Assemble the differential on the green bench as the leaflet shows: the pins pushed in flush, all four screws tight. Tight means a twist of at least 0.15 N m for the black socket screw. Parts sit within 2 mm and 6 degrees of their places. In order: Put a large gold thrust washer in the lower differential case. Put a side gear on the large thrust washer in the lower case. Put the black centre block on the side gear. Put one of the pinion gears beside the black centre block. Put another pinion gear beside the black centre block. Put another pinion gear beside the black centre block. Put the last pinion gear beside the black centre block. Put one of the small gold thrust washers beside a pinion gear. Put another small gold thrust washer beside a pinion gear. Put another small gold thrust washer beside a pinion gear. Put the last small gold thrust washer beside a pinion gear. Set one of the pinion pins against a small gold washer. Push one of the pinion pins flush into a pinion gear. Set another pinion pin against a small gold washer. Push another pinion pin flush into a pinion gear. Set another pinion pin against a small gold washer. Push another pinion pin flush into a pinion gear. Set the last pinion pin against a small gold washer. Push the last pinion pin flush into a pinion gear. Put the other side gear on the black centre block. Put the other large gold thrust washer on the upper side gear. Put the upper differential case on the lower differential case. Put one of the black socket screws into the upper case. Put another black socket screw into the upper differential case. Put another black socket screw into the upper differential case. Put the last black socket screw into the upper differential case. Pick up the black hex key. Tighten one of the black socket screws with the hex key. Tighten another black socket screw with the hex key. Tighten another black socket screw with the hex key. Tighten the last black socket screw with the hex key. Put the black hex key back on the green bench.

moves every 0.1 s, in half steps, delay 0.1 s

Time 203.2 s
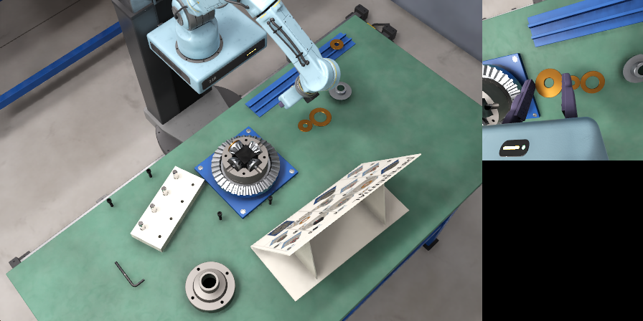C560 R521832491472590532575500566045e482747522

R480484446481500485500
R478482444481500485500
R478480446481500485500
R480482448483500485500
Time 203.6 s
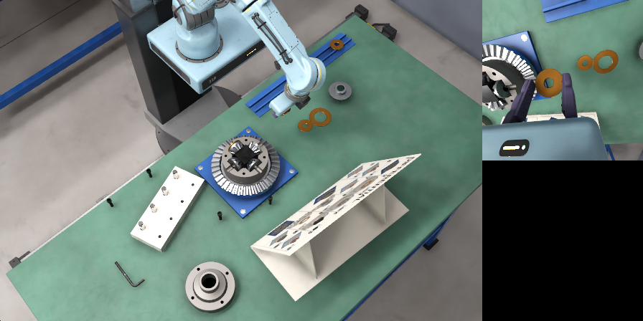C560 R516828478485597517575500566045e474743524

R478484448483500483500
R478484448481500483500
R479484450481500485500
R479484450481500485500
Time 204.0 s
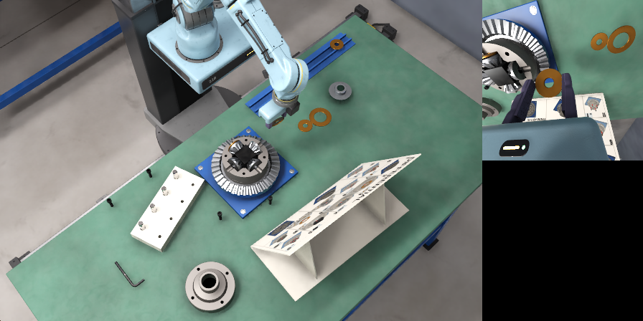C560 R511824466497600503575500566045e468740525

R480488448481500483500
R480490448483500483500
R478494448483500485500
R474496444481500485500
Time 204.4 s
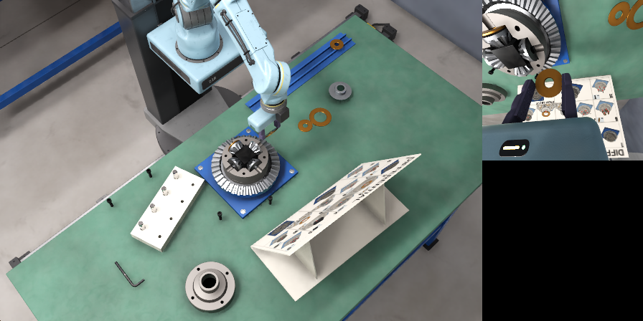C560 R507822455509599490575500566045e462739524

R472496442481502485500
R474500444481502483500
R477510454483500483500
R478522464483500485500
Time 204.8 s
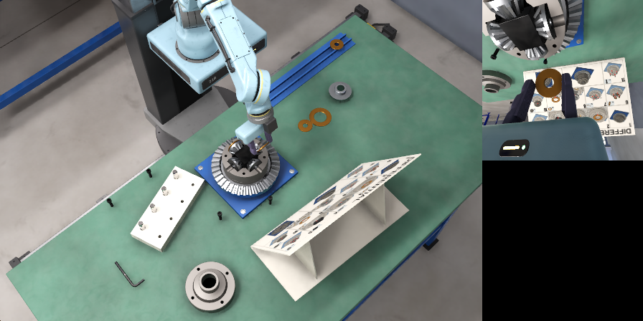C560 R501822443521595476575500566045e456740521

R487532481487500489500
R496536496492500493500
R500532502494500496500
R500526502494500496500
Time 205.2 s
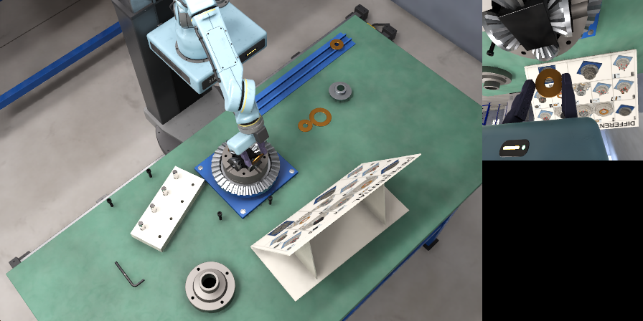C560 R498828439527591469575500566045e453741519

R500520502
R500514500498500498500
R500508502
hold
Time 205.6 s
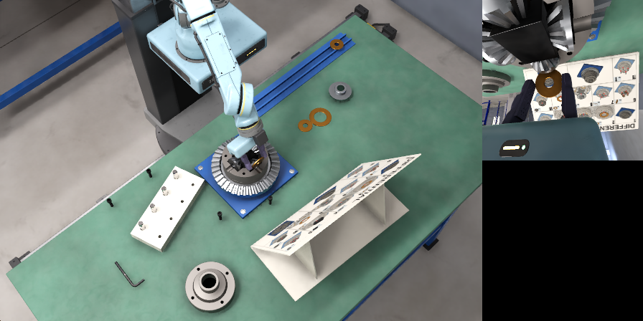C560 R498833439530589466575500566045e452742518

hold
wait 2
R500500500
R498502502
R496504502
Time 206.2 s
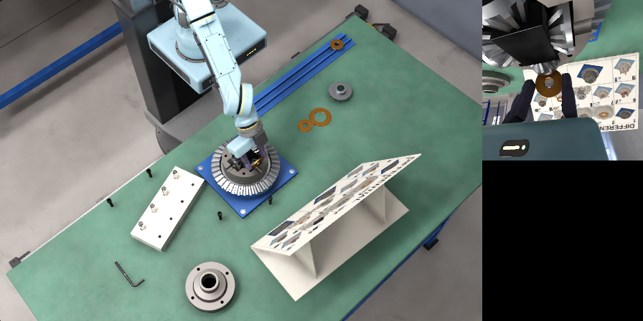C560 R498833440530589466575500566045e452742518

R496504502
R498504502
R498502502
R498502502
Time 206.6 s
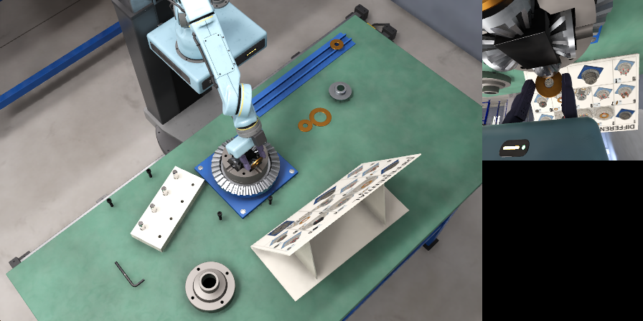C560 R497834440530589466575500566045e451742518

R498502504
hold
R500502500498500498500
R500504500
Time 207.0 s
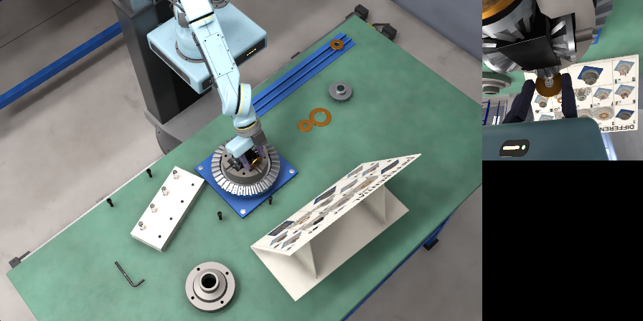C560 R497834440530589466575500566045e451742518

R500504500498500498500
R502504500496500498500
R500504500496500498500
R500504500498500498500
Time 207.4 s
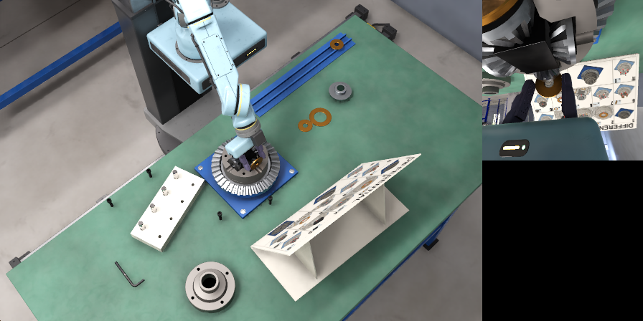C560 R497835440532588464575500566045e450742517

R500504502498500498500
R500504502496500496500
R500506502
R500508502500500498500
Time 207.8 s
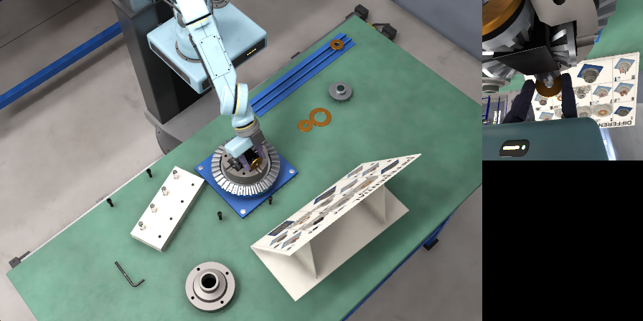C560 R497835441534586461575500566045e449742517

R500500500
hold
hold
hold
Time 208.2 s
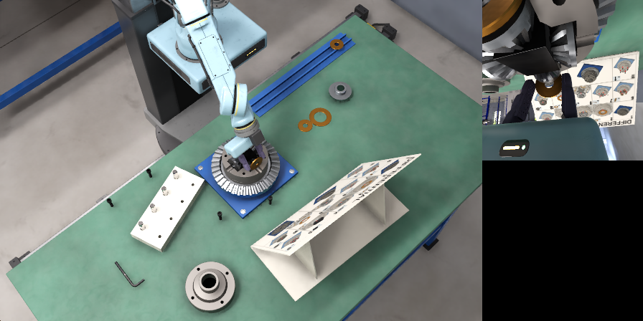C560 R497835441534586462575500566045e448742517

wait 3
R500498500
hold
R500496502500500502500
hold
R500502500500500500500
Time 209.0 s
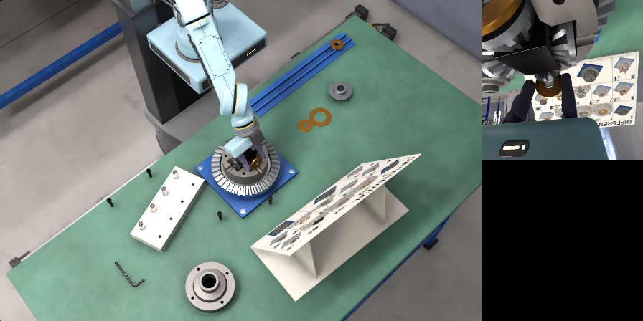C560 R497835441534586462575500566045e449742518

hold
R500506500
R500504502
R500504502498500498500
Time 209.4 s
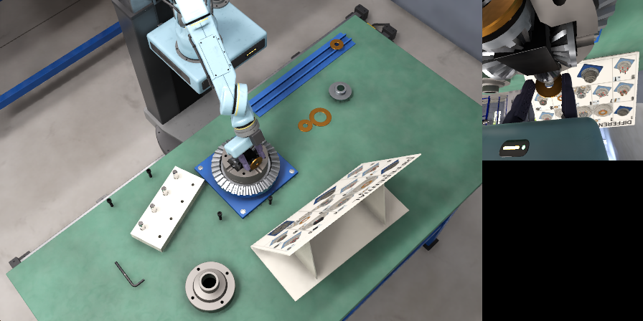C560 R497835441534586462575500566045e449742517

R500506502
R500500500
hold
hold
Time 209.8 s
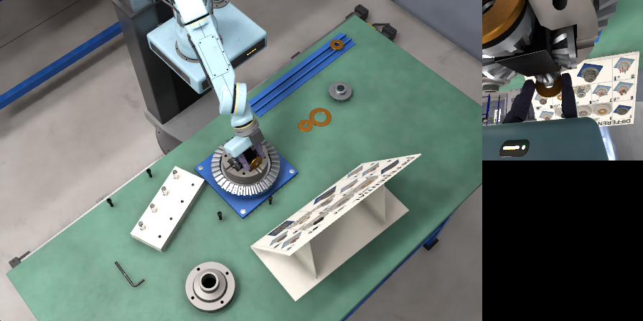C560 R497836441534585461575500566045e448742517

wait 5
R500502500
hold
hold
R500504500
R500506502
R500506502500500500500
R500508502500500498500
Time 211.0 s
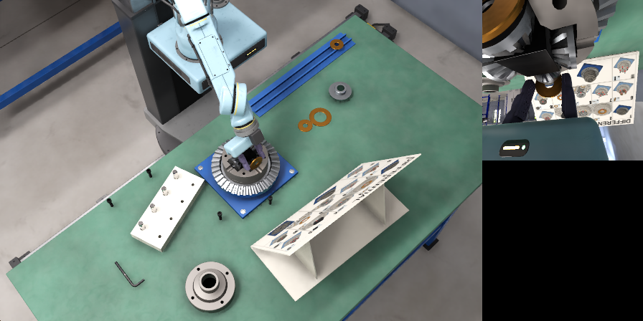C560 R497836441535585461575500566045e448742517

R500508502500500498500
R500510502500500498500
R502510500500500498500
R502510500
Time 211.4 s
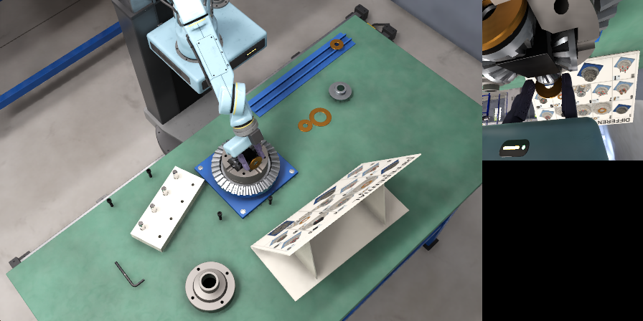C560 R497836441536584459575501566045e447742517

R502510500500500498500
R502512502
R502512502502500498500
R502510500502500498500
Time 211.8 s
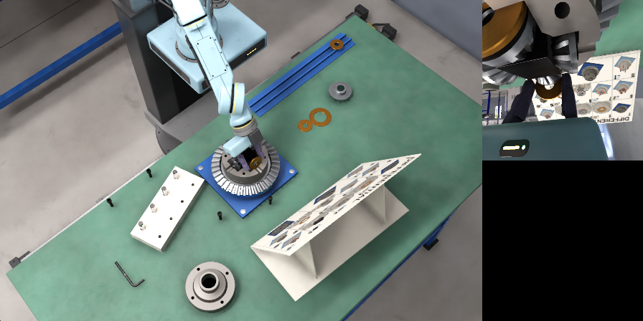C560 R497837441536583457575501566045e446742517

R502510502500500498500
R502510502500500498500
hold
hold
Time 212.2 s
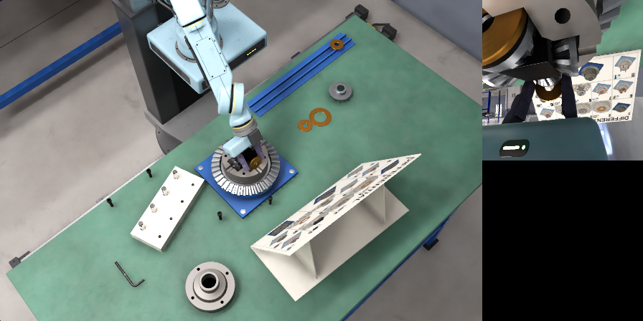C560 R497837441537582456575501566045e446742517

hold
R502508502506500500500
R502506502508500503500
R502504502508498505500
R502504502508498505500
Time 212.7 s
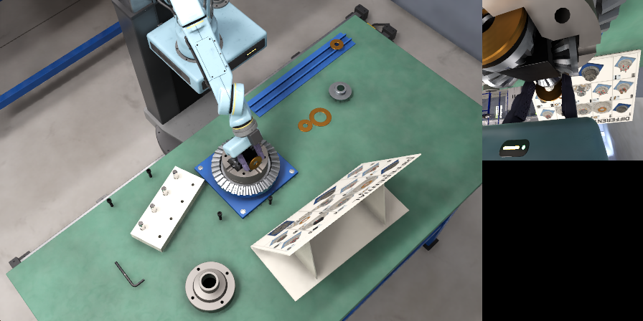C560 R497837441536583458575501566045e447742517

R502502502508500505500
R500502502508500505500
hold
R500502500502500502500
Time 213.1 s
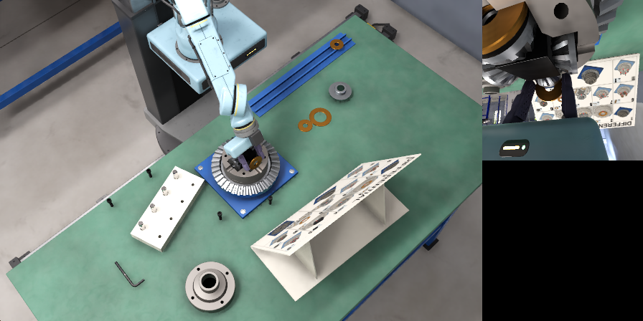C560 R497837441533586462575500566045e449742517

hold
hold
hold
hold
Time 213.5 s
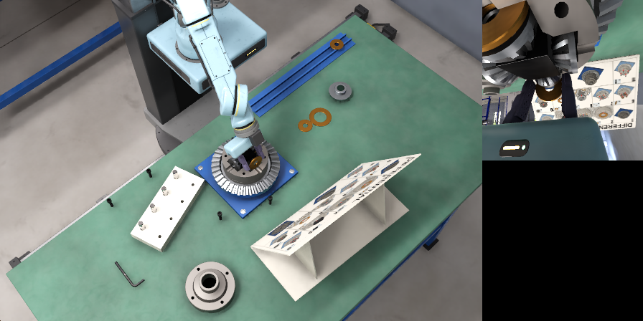C560 R497837441533587462575500566045e449742517

hold
hold
R500502502
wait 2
R498500502
hold
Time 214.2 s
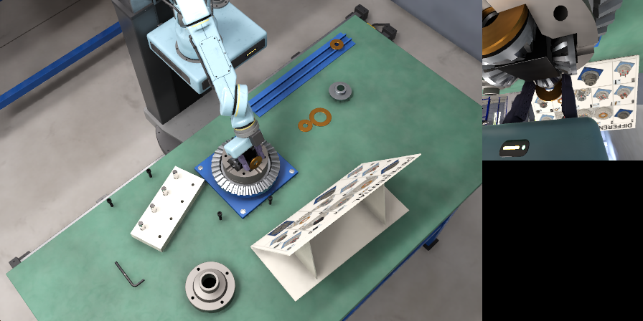C560 R497837441533587463575500566045e449742517

hold
hold
R498500502
R498502502
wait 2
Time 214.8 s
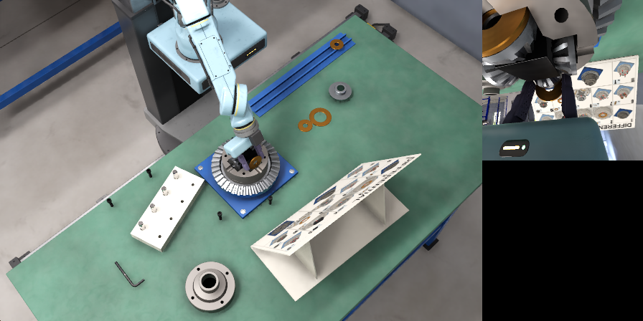C560 R496837442533587462575500566045e449742517

hold
hold
hold
hold
R498502502
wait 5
R500502502
R500502500
hold
hold
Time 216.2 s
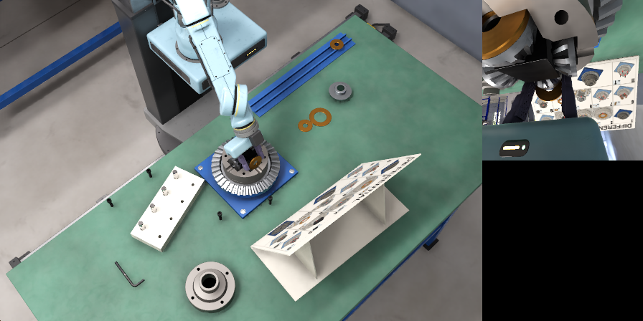C560 R496838442533587463575500566045e449742517

R500502500
hold
R500502500
R500502500
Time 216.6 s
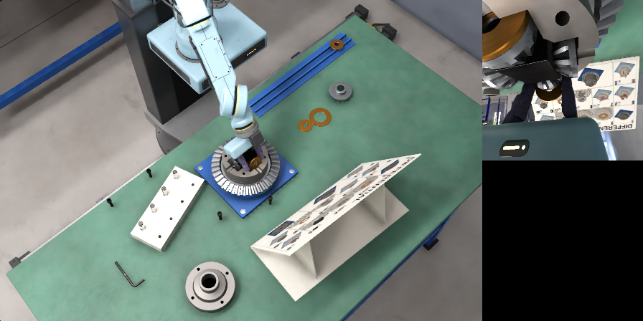C560 R496838442533587462575500566045e449743517

hold
hold
R500502502
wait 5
R500500500500500500514
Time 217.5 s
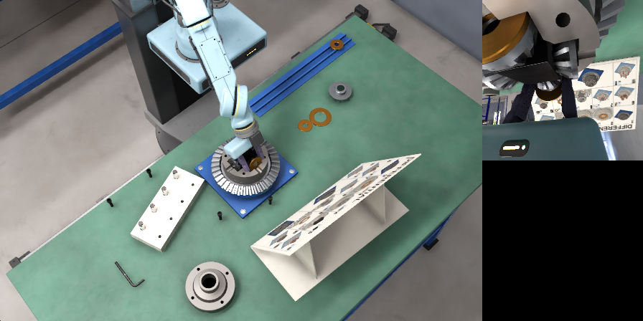C560 R496838441533587462575501566045e449743516

R500500500502500500505
hold
R500500500
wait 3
R500500500500500500505
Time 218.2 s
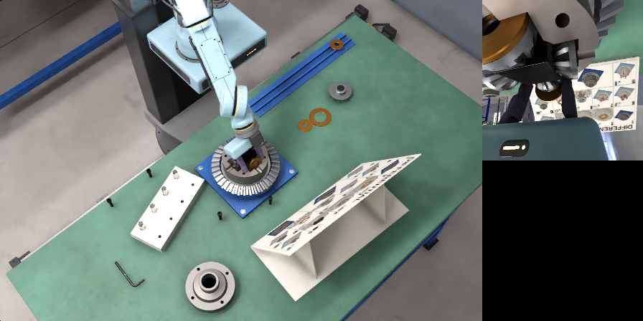C560 R496838442533587463575500566050e449743516

hold
hold
hold
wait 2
R500494500
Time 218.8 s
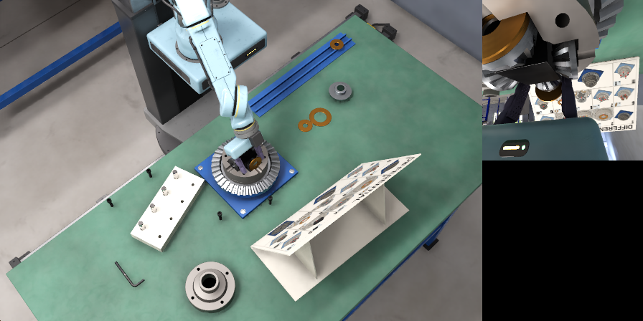C560 R496838442533587463575500566055e449743516

R500488500500500500503
R500480500500500500503
R502476500502500500495
R500478498508500507500
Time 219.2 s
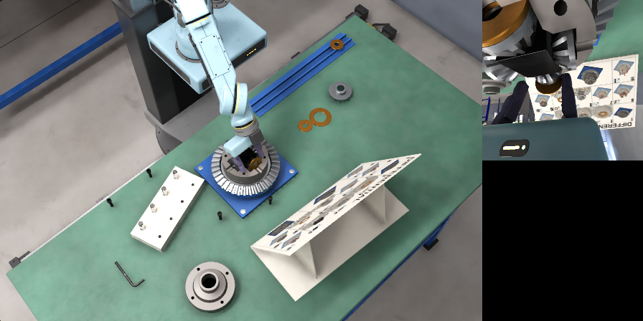C560 R497834442533587463575500566057e449741518

R498482498515500513490
R496488496519500517500
R494494496521500519500
R496498496521500519500
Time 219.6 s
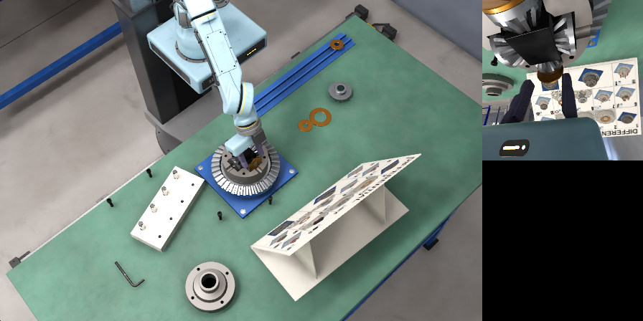C560 R496831441524593474575500566047e453742518

R498496496521500519495
R496496496521500519500
R496498496521502517500
R494498498517500515500
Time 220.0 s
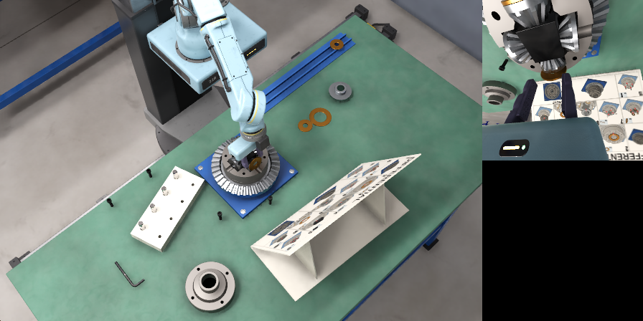C560 R495831440508599491576500565042e460747513

R496496498513500513500
R496496498511500509500
R498498498510500507503
R498498500504500504503
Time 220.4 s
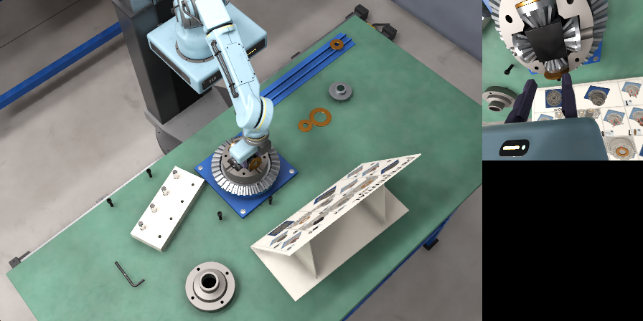C560 R494830440501600500576500565045e463750510

R502500500502500502495
R500500500500500500500
hold
hold
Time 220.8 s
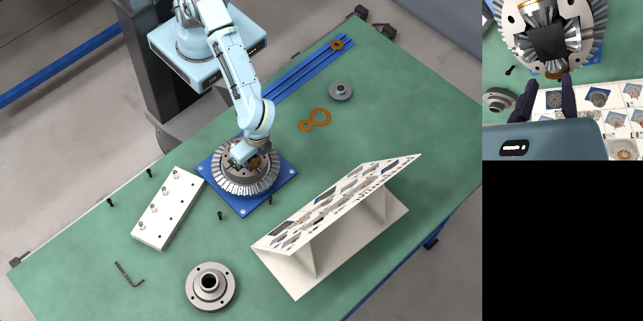C560 R494830440500600500576500566040e464750509

hold
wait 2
R500498498500500500488
R498498494500500500472
R495498492
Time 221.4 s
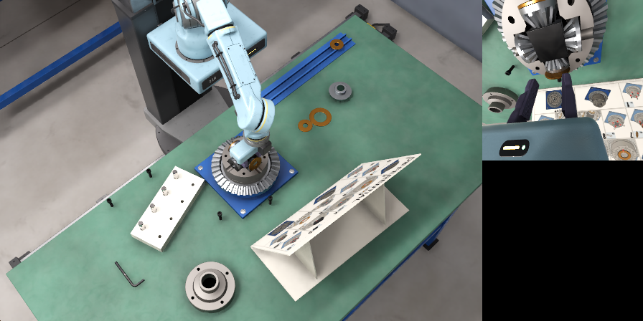C560 R494830439500600500575500566032e463751509

R495498490500500500474
R495498490
R497498492
hold
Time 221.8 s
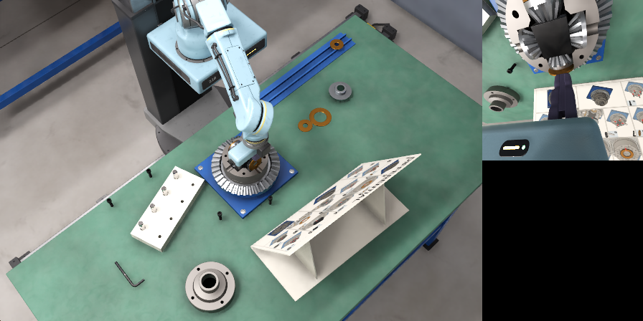C560 R493829437500600500575500566000e463751508

R500500498
hold
hold
hold
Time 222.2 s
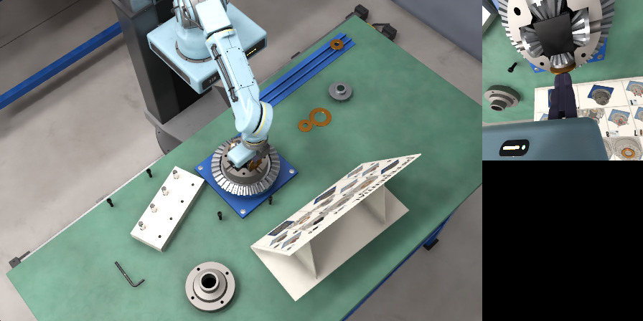C560 R493829437500600500575500566000e463752508

R500502500
R500504500
R500506500
R500506500
R500504500
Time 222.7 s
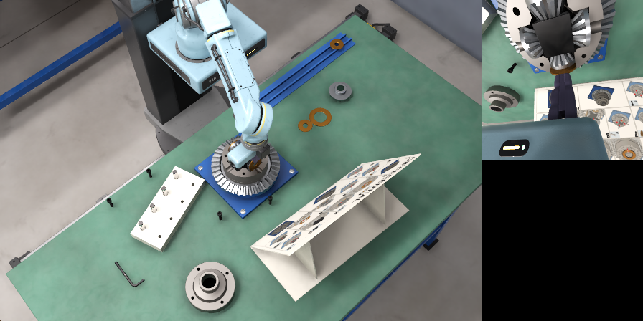C560 R493830437500600500575500566000e463752508

R500504500
R502504500
R502506500
R500506500
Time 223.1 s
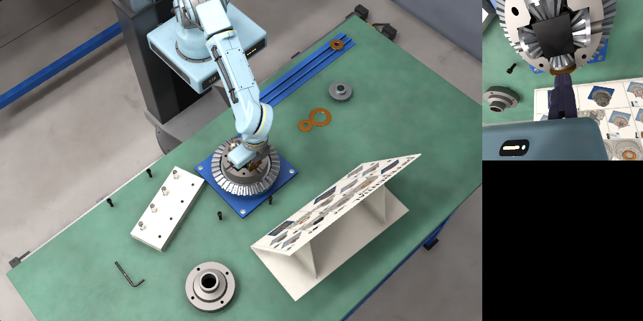C560 R493830437500600500575500566000e463752507

R500508500
hold
R502510500
R502512500
R500500500
hold
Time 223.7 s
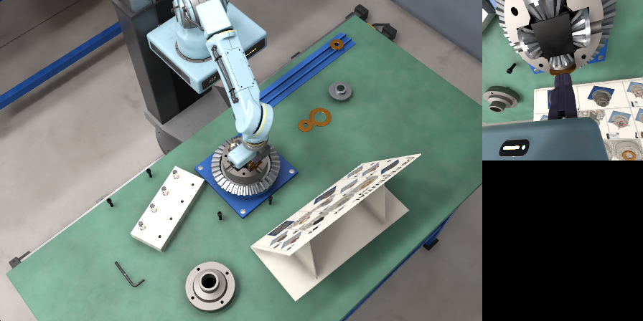C560 R493831437500600500575500566000e463752508

R500502500
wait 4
R500502502
R500504502
hold
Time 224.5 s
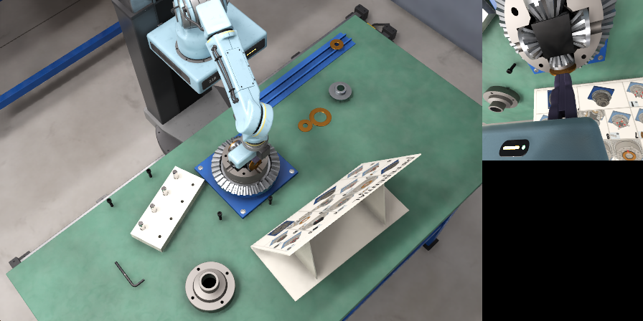C560 R493831437500600500575500566000e463752508

R500506500
hold
R502504498
hold
R502506498
hold
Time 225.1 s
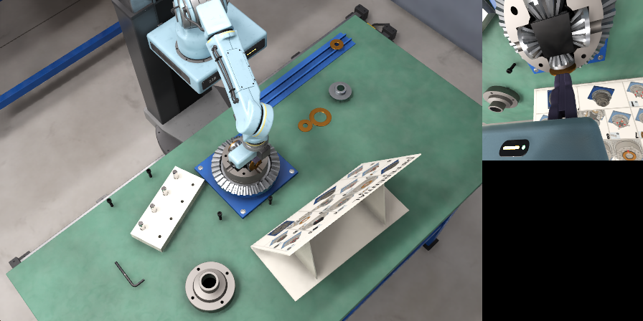C560 R493830437500600500576500566000e464752507

R502506498
hold
R502504498
hold
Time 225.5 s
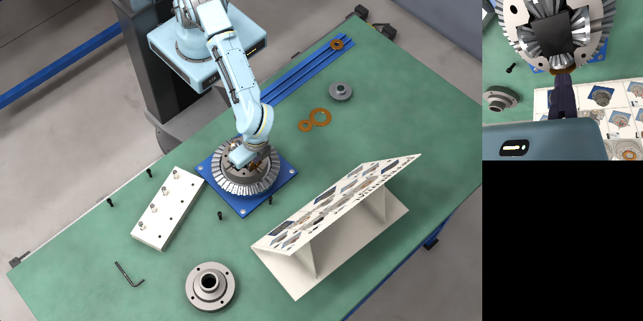C560 R494830436500600500576500566000e464753507

hold
R502506500
hold
hold
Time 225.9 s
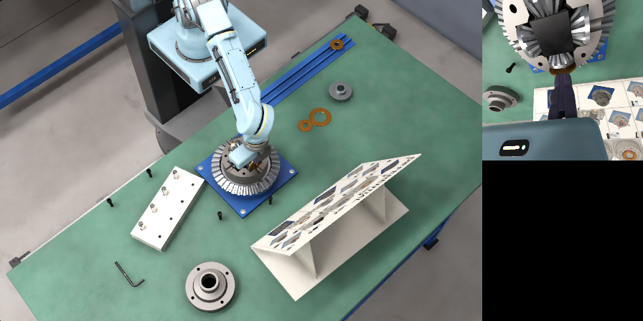C560 R494830436500600500576500566000e464753507

hold
R500504500
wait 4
R502506498
hold
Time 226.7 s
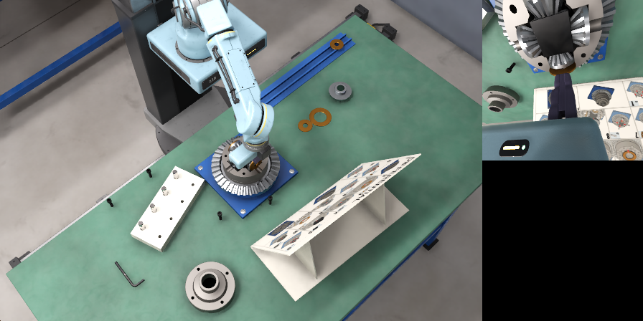C560 R494830436500600500576500566000e464753507

R500506500
R500504500
hold
hold
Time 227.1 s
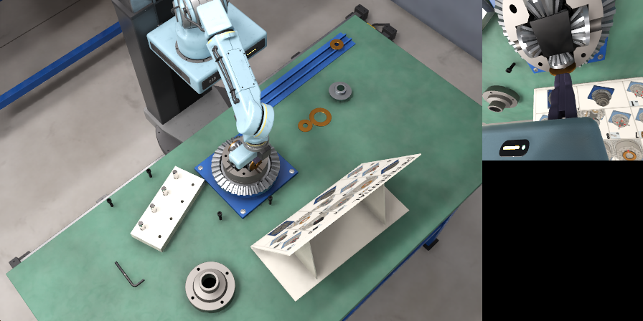C560 R494830436500600500576500566000e464753507

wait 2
R502504498
hold
R502504496
hold
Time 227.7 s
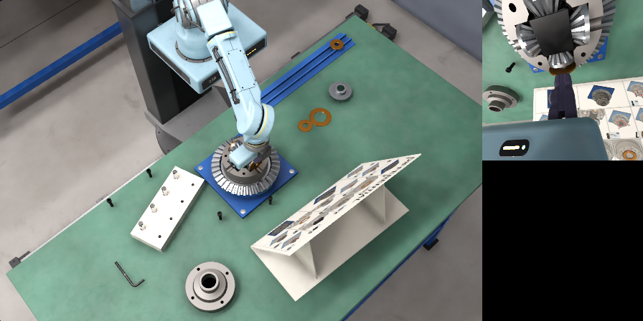C560 R494830436500600500576500566000e464753507

R502504498
R504504498
hold
R502500496
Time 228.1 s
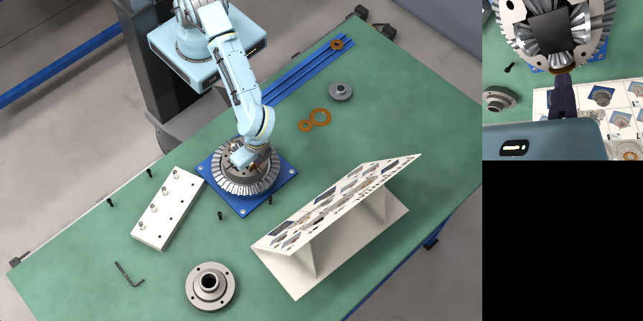C560 R495831436500600500575500566000e464753506

R500502496
R500504498
R500506502
R500506502
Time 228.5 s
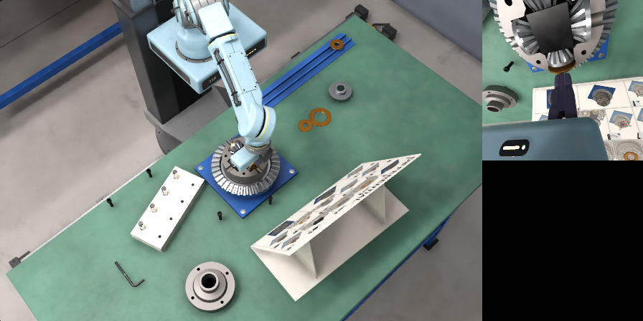C560 R495832435500600500575500566000e465754506

R498504502
R498504502
R498504502
R500504502
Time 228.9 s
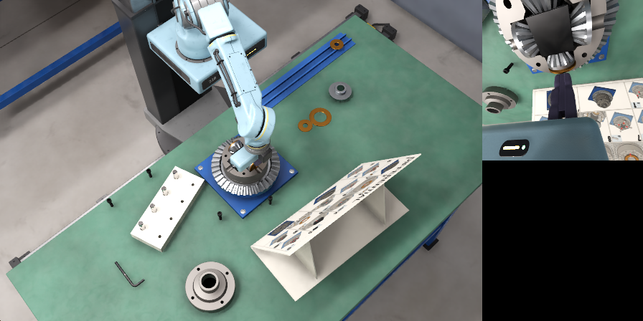C560 R494833436500600500575500566000e464754506

R498504502
R498506502
hold
R500504500
